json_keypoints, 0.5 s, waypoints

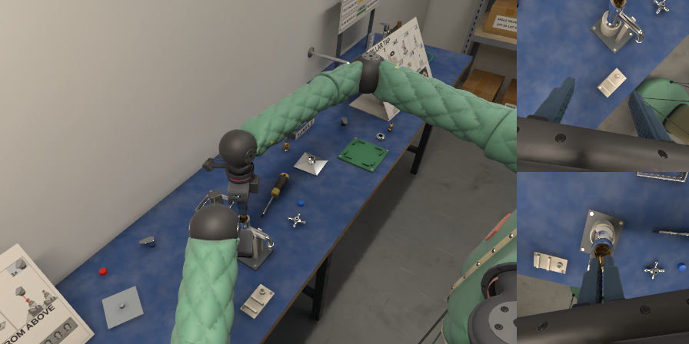R 701 133 183, 0 0 -100, 49 -87 0, 5. L 602 296 254, 23 -35 -91, -84 -54 0, 70. Base. Camera 232 652 965, 45 -57 -68, -80 -60 -3
{"right": {"points": [700.8, 132.4, 303.2, 695.2, 143.3, 183.2, 707.3, 121.8, 183.2]}, "left": {"points": [574.8, 338.0, 362.6, 564.4, 271.2, 253.7, 640.2, 319.9, 253.8]}, "base": [0.0, 0.0, 0.000]}

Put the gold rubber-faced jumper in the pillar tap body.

{"right": {"points": [701.9, 132.4, 295.9, 696.2, 143.3, 175.9, 708.4, 121.5, 175.9]}, "left": {"points": [574.9, 338.1, 362.6, 564.4, 271.3, 253.7, 640.1, 320.0, 253.8]}}
